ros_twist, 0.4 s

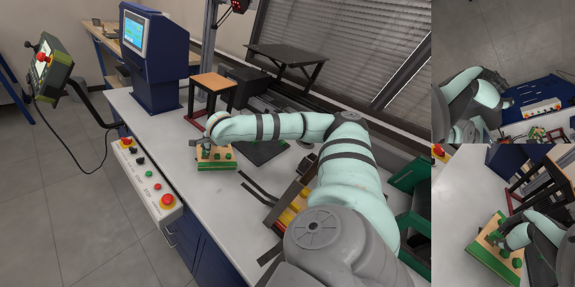R 481 -388 69, 0 0 -100, 83 -56 0, 8, tips 13 30 104, 20 50 105, 5 51 105. L 400 480 420, 43 -81 -41, 20 -36 91, 21, tips 13 -23 104, 21 -56 105, 6 -56 105. Base. Head -43 32. Camera 170 -61 499, 49 -58 -65, -67 -73 15

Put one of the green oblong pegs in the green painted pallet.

right_twist: {linear: {x: -0.003, y: 0.000, z: -0.018}, angular: {x: 0.02, y: -0.02, z: -0.04}}
right_gripper: {position: 0.000}
right_thumb: {thumb_x: 0.000, thumb_y: 0.000, thumb_z: 0.000}
right_index: {index_x: 0.000, index_y: 0.000, index_z: 0.000}
right_middle: {middle_x: 0.000, middle_y: 0.000, middle_z: 0.000}
left_twist: {linear: {x: 0.000, y: 0.000, z: 0.000}, angular: {x: 0.00, y: 0.00, z: 0.00}}
left_gripper: {position: 0.021}
left_thumb: {thumb_x: 0.000, thumb_y: 0.000, thumb_z: 0.000}
left_index: {index_x: 0.000, index_y: 0.000, index_z: 0.000}
left_middle: {middle_x: 0.000, middle_y: 0.000, middle_z: 0.000}
cmd_vel: {linear: {x: 0.000, y: 0.000}, angular: {z: 0.000}}
head: {pan: 0.00, tilt: 0.00}
